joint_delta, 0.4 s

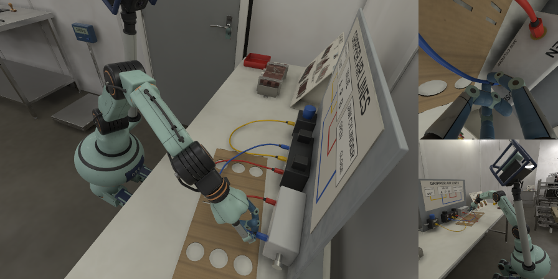R joints 29 24 69 35 42 -45, 681 -259 62, 64 -1 -77, 77 0 64, 16, tips 0 28 100, 10 0 146, -9 1 146. Torso joints 36. Base. Camera 678 -543 618, -29 68 -67, 92 39 1

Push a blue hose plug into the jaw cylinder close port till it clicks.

R500500501503497497485t500500501i494507499m503506500 B500500500
